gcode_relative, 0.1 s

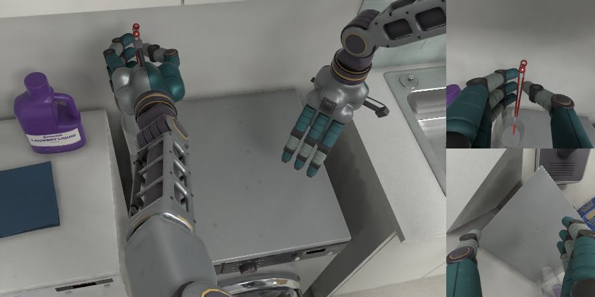R 541 -454 240, 0 0 -100, 0 100 0, 202, tips 0 -119 232, 37 116 235, 0 116 235, -37 116 235. L 992 -272 397, 70 -64 -30, -65 -76 10, 9, tips 0 18 231, 37 -16 233, 0 -19 234, -37 -23 233. Camera 447 317 1212, 24 -49 -84, -83 -55 9

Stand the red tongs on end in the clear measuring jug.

T2 G91 G1 X4.1 Y-0.5 Z-0.3 A-0.6 B-0.1 C0.0 S0.2
